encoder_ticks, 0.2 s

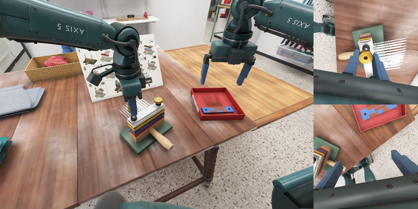R joints 111 64 -95 100 -79 102 56, 441 -342 242, 0 0 -100, -34 -94 0, 110. L joints 124 -1 -123 81 -48 69 156, 454 -41 184, 0 0 -100, 100 5 0, 29. Torso joints 329. Base. Camera 110 -23 488, 73 -21 -65, -28 -96 0
3316,2777,966,3180,1155,3213,2686,110,3455,2032,648,2965,1502,2829,3825,29,329,0,0,2048

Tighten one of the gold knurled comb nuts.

3316,2777,966,3180,1155,3213,2686,110,3458,2033,639,2969,1511,2817,3870,1,329,0,0,2048
